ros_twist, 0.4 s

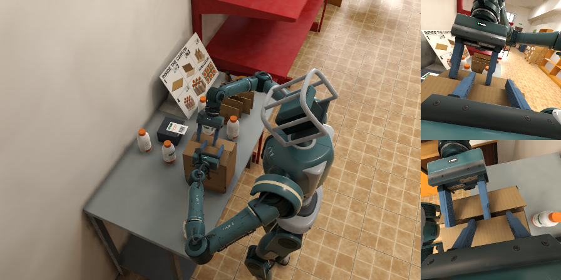R 424 -28 1122, -3 59 -81, 100 5 0, 66. L 381 -12 1129, 5 -99 -15, -100 -5 0, 66. Base. Camera -14 929 2432, 25 -58 -78, -92 -39 -1

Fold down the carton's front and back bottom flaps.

right_twist: {linear: {x: 0.001, y: -0.003, z: -0.017}, angular: {x: 0.14, y: 0.01, z: 0.00}}
right_gripper: {position: 0.066}
left_twist: {linear: {x: 0.001, y: -0.005, z: -0.023}, angular: {x: -0.06, y: 0.00, z: 0.00}}
left_gripper: {position: 0.066}
cmd_vel: {linear: {x: 0.000, y: 0.000}, angular: {z: 0.000}}
